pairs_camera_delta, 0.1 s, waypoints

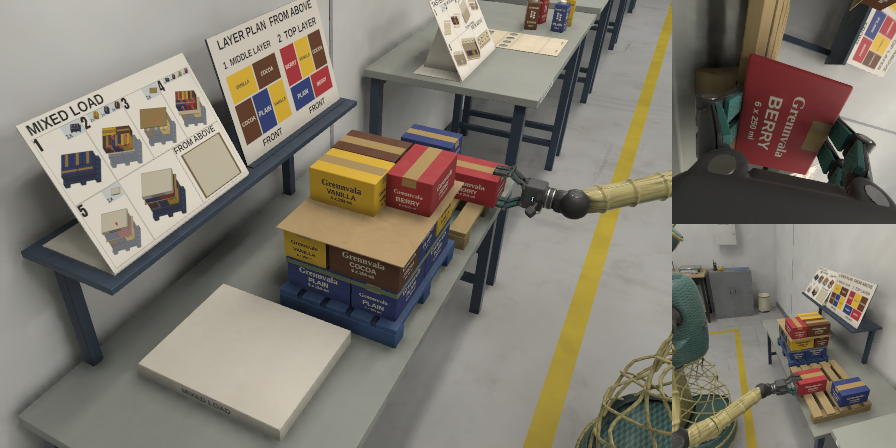R 483 -117 1823, -88 -26 39, 0 -83 -56, 92. Base. Camera 1040, 0 -83 -56

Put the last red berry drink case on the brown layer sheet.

position x=+0 y=-1 z=-1 rotation rx=-0.3 ry=+0.6 rz=+0.0 grip=-24 | base forward=+0 left=+0 turn_left=+0.0
